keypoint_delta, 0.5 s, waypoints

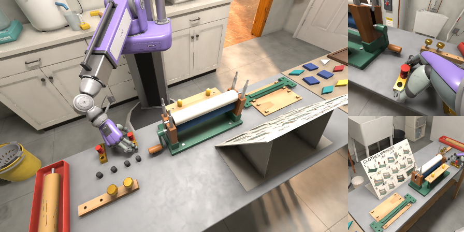R -225 564 357, 43 88 20, 42 0 -91, 79, tips 15 0 122, 24 95 122, 6 94 123, -8 28 64, -17 31 57. Base. Camera 586, -6 76 65, 100 7 0

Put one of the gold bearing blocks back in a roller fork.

R525304495506500486494500513t502533497i499486502m500484499r500500499l500500501
